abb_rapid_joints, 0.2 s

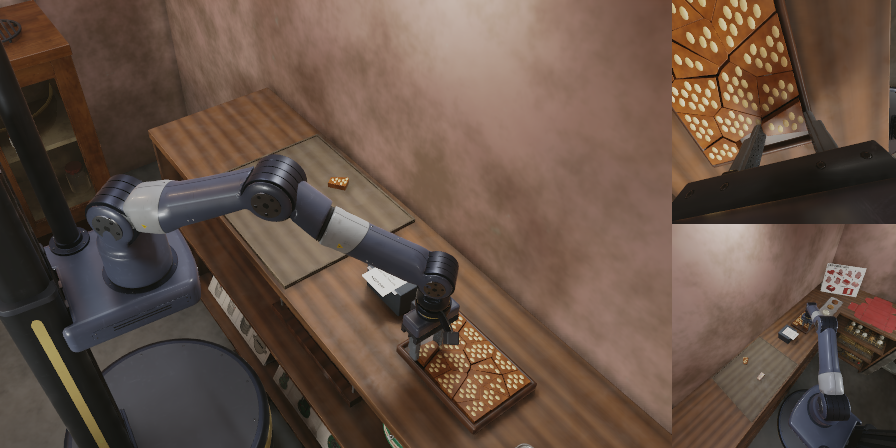R joints 45 73 36 0 70 40, 516 -461 42, 0 -1 -100, -100 -8 0, 53. Torso joints 497. Base. Camera -22 -1029 1130, 36 63 -69, 87 -49 0
MoveAbsJ [45.2,73.1,36.2,-0.4,70.4,40.1], vmax, fine, tool0;
g_MoveTo 53.5;
Set_torso [496.5];
Set_base [0.0,0.0,0.0];

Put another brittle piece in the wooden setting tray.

MoveAbsJ [45.2,73.3,36.2,-0.4,70.3,40.1], vmax, fine, tool0;
g_MoveTo 48.7;
